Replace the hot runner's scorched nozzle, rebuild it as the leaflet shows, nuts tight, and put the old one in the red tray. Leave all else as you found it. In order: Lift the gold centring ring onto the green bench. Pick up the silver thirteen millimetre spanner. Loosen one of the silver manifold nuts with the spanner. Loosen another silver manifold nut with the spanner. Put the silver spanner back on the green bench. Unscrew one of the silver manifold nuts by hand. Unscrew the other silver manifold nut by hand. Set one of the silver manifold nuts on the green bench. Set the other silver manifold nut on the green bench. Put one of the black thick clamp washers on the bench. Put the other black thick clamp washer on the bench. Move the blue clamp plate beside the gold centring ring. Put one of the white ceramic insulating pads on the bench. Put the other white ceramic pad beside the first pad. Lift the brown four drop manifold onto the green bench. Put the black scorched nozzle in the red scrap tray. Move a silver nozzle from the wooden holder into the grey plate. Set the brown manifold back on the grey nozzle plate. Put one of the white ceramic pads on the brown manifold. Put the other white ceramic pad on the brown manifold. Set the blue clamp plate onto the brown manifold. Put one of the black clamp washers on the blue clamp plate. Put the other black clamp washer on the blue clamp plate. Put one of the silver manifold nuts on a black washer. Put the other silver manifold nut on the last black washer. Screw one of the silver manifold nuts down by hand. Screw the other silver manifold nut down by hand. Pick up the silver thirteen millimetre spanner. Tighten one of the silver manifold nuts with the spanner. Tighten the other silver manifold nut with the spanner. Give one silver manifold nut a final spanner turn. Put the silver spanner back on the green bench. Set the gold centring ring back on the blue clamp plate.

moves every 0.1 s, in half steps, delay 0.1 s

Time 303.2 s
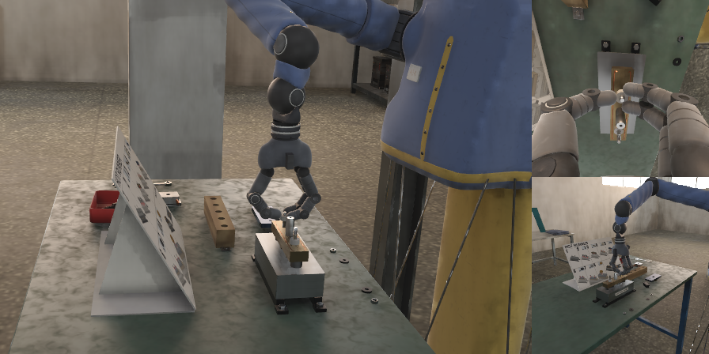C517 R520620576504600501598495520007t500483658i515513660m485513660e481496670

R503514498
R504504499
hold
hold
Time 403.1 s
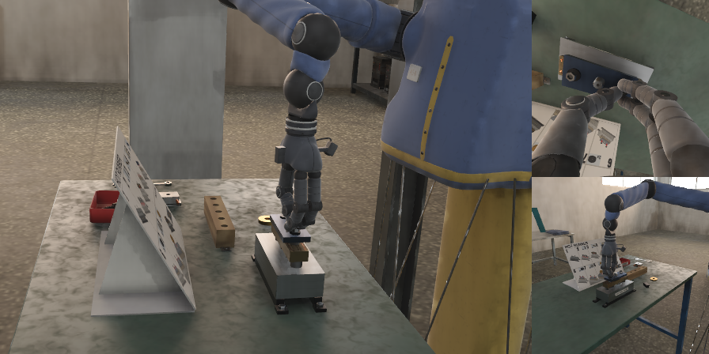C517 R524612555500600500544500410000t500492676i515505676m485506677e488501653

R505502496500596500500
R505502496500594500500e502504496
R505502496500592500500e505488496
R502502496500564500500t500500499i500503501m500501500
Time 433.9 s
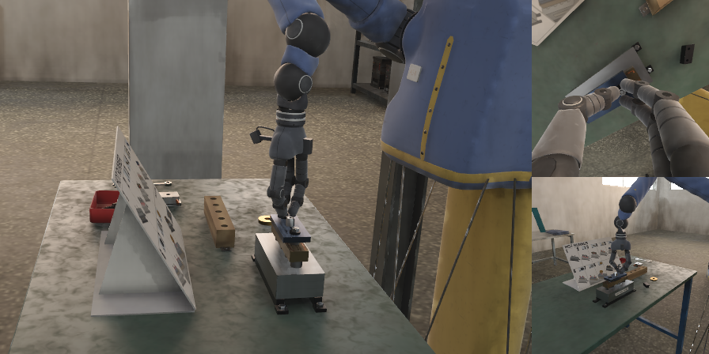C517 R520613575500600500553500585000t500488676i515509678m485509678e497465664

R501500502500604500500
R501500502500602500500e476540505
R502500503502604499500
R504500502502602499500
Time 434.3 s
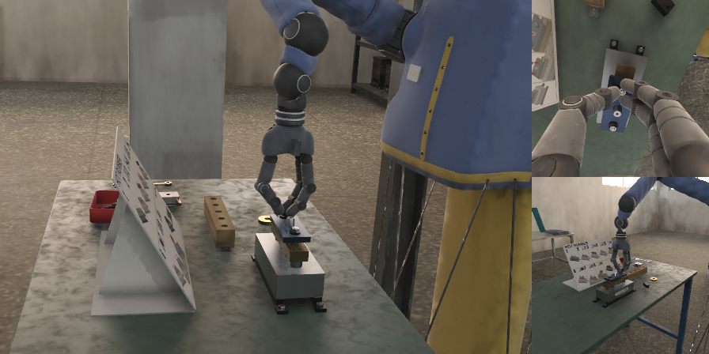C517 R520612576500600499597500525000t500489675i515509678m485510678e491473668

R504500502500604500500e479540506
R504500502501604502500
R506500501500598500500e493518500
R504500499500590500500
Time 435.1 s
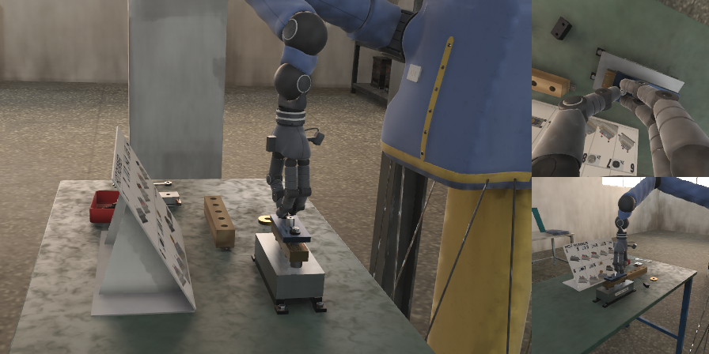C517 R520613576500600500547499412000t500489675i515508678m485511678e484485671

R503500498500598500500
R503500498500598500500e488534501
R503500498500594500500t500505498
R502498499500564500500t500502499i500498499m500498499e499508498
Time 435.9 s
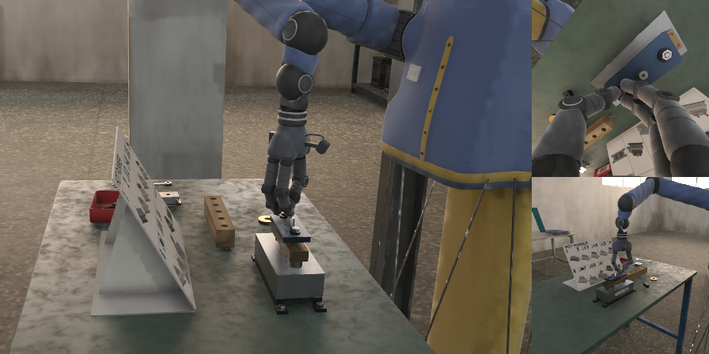C517 R521612576500600500444500417000t500488675i515510678m485511678e482492671

R502498499500500500500t500492501i500507500m500507500
Rt500494501m500505500
R504496499500496500500
R504498499500464500500i500502501
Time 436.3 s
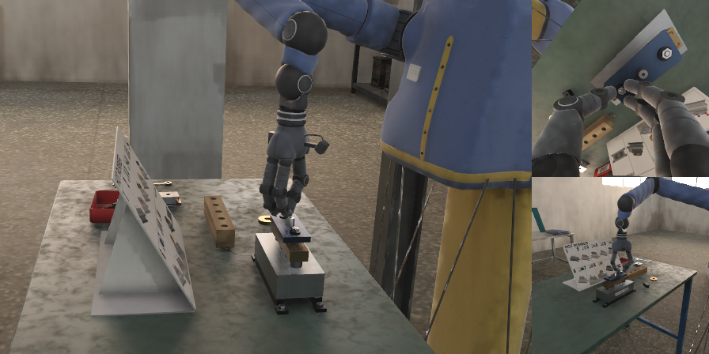C517 R520613576500600500443500418013t500481676i515516677m485518678e482491671

R502498499500426500500e509480496
R500498500500404500500
R500498500500402500500e515468494
R502498499500402500500
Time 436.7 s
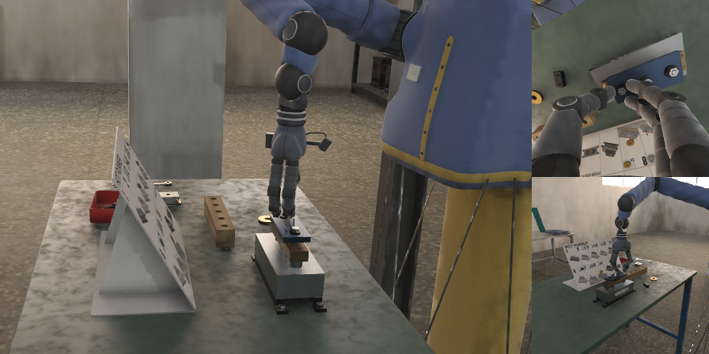C517 R520612576500600500485500401016t500480676i515518678m485519678e483487671

R500498497500398500500
R500498497498396501500e517468492
R500498497498396501500
R502496499501398502500
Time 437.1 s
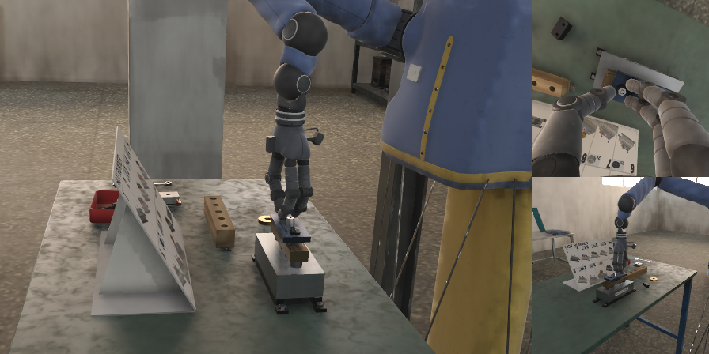C517 R520613576500600500555500417016t500480676i515518678m485519678e487480669

R502498499501396502500e523466488
R502498496500398500500
R502498496500396500500e524464489
R503498498500398500500
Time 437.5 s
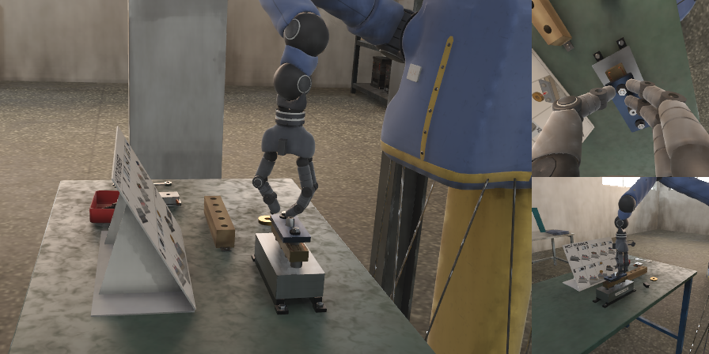C517 R520613576500600500595500468016t500480676i515518678m485519678e492472667

R503496498500398500500e528466487
R503496498500398500500
R503498498500396500500e531466484
R503498498498396501500
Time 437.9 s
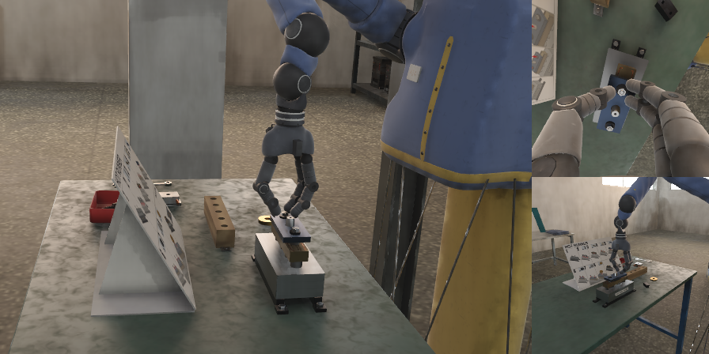C517 R520612575500600500587499549016t500480676i515518678m485519678e498464664

R506498498498396501500
R504498499500398500500e536468481
R504498499500396500500
R503496498500398500500
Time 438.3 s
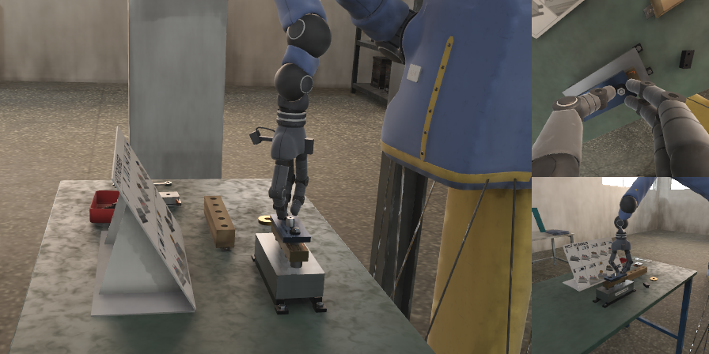C517 R520613575500600500538500593016t500480676i515518678m485519678e505457661

R504496499500396500500e537470479
R503498500500392500500
R506498501498392501500
R506498501498392501500e546472478
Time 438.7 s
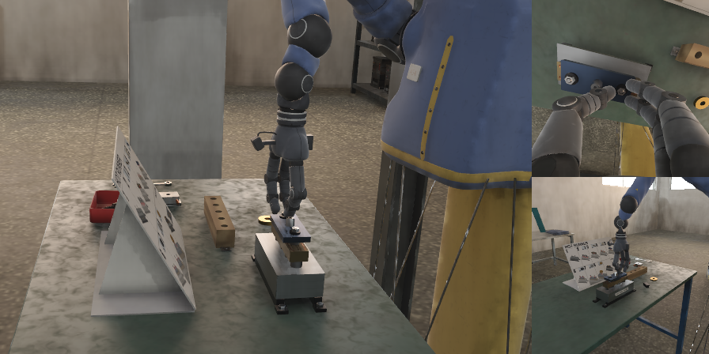C517 R520612575500600500455500589016t500480676i515518678m485519678e514449656

R504496502500392500500
R504496502500390500500
R504498502500392500500e546480475
R501500502500394500500t500501501i500497500m500498500
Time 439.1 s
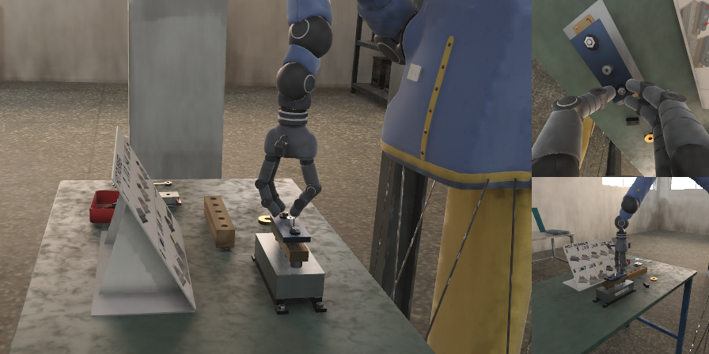C517 R521612575500600500408500539016t500480676i515518678m485519678e524443652

R501500502500424500500t500504501i500494500m500495500
R501498502500468500500t500505500m500495500
Rt500506500i500494500m500494500
R502498499500500500500t500506500i500494500m500494500
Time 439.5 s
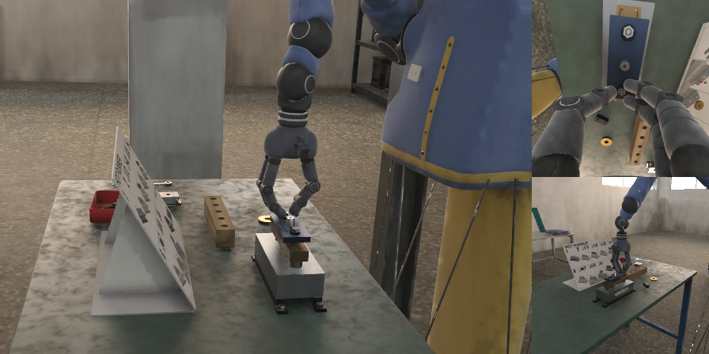C517 R521613576500600500403500477008t500484677i515514679m485515678e531440648

R502498499t500506500i500494500m500494500
Rt500502499i500498499m500499499
R502498499498528501500t500504497i500497498m500498498e456522518
R502500499500568500500t500508496i500495497m500496498
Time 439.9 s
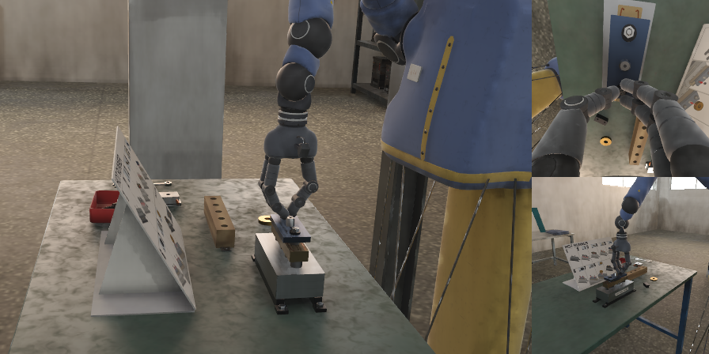C517 R521613576500600500403500476000t500487678i515509679m485510678e531440648

R500500500500596500500i500495498m500495498
R502498499500604500500t500504499i500498499m500497499
R502498499500608500500t500504498
R502500499500608500500
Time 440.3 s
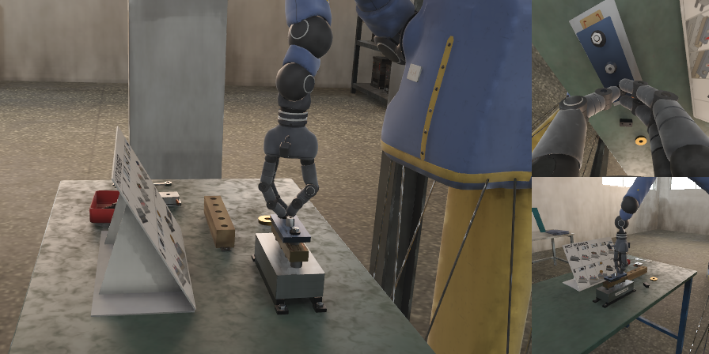C517 R521613575500600500407500536000t500488676i515507678m485510678e519446654

R500500500500610500500t500505498i500497499m500496498e454540515
R500500500500608500500t500506498i500497499m500495498
R500500500500604500500
R500500500500602500500e462540513
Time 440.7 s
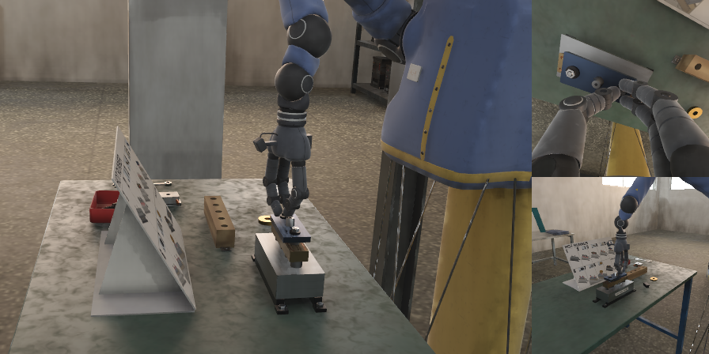C517 R520613575500600500460501592000t500488676i515507677m485510678e509453659

R501500502502604499500
R501500502502604499500
R501500502500604500500t500504498i500499499m500496498e466542511
R501500502501604502500
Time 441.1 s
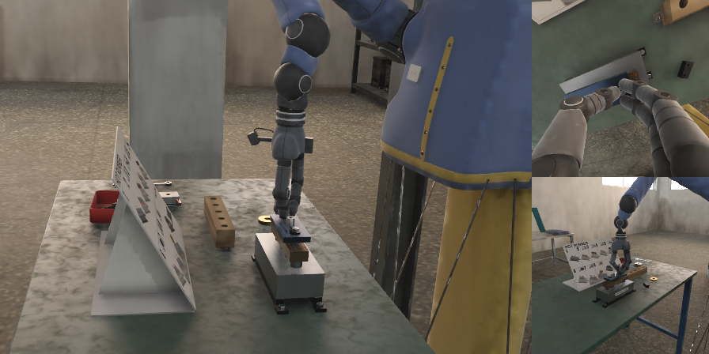C517 R520612575501600500533500595000t500489676i515506677m485511678e501461663

R503500500500604500500t500504499
R504500502500604500500e468542511
R502500503502602499500m500497499
R504500502502602499500e475540507
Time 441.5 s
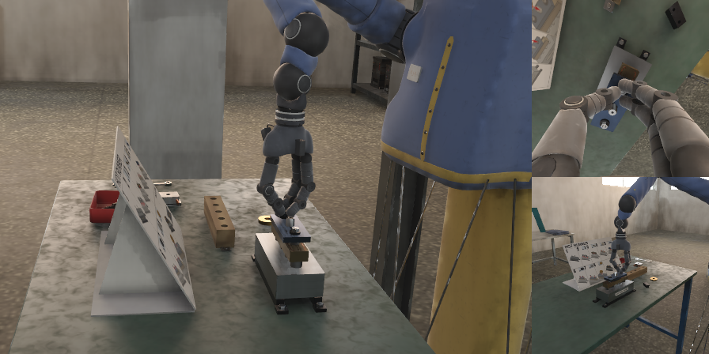C517 R519613575500600499589500546000t500489676i515506676m485508677e494469666

R505502504500604500500
R507500502500602500500e478540507
R507500502502602499500i500499500
R506500501502596499500e481538504
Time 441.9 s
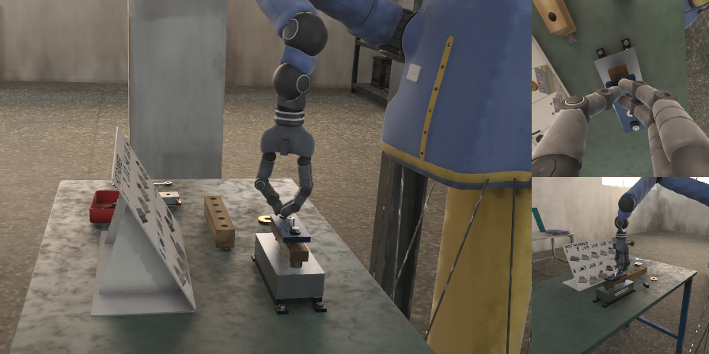C517 R519612576500600499596500473000t500490676i515506676m485507676e489477669

R507500500500590500500t500503499e490524500
R507500500500588500500e494514499
R509500498500594500500
R508500497500596500500e485534504
